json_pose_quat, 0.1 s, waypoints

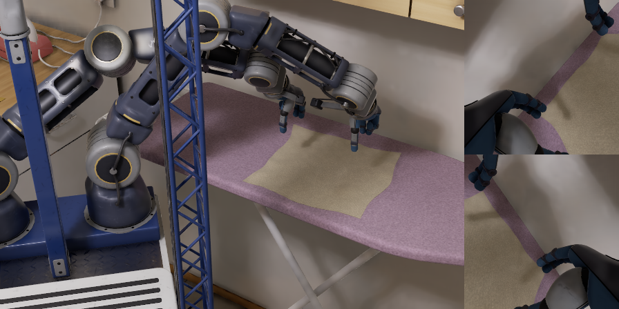R 180 -679 981, 1 -1 -100, 80 -60 2, 61, tips 13 2 105, 20 76 106, 5 76 105, -8 34 55. L 288 -547 981, 2 -1 -100, -75 66 -2, 61, tips 13 -2 104, 20 -76 106, 5 -76 105, -8 -34 55. Camera -1206 -165 1906, 82 -13 -55, -18 -98 -3
{"right": {"position": [0.180, -0.679, 0.981], "rotation": [0.007, 0.896, 0.445, 0.005], "gripper": 0.061, "thumb": [0.013, 0.002, 0.105], "index": [0.020, 0.076, 0.106], "middle": [0.005, 0.076, 0.105], "ring": [-0.008, 0.034, 0.055]}, "left": {"position": [0.288, -0.547, 0.981], "rotation": [0.005, -0.412, 0.911, -0.008], "gripper": 0.061, "thumb": [0.013, -0.002, 0.104], "index": [0.020, -0.076, 0.106], "middle": [0.005, -0.076, 0.105], "ring": [-0.008, -0.034, 0.055]}}

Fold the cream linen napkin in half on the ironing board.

{"right": {"position": [0.181, -0.678, 0.974], "rotation": [0.008, 0.895, 0.445, 0.004], "thumb": [0.013, 0.002, 0.104], "index": [0.020, 0.077, 0.105], "middle": [0.005, 0.077, 0.105], "ring": [-0.009, 0.034, 0.055]}, "left": {"position": [0.288, -0.548, 0.974], "rotation": [0.005, -0.413, 0.910, -0.008], "index": [0.020, -0.077, 0.105], "middle": [0.005, -0.077, 0.105], "ring": [-0.008, -0.034, 0.056]}}
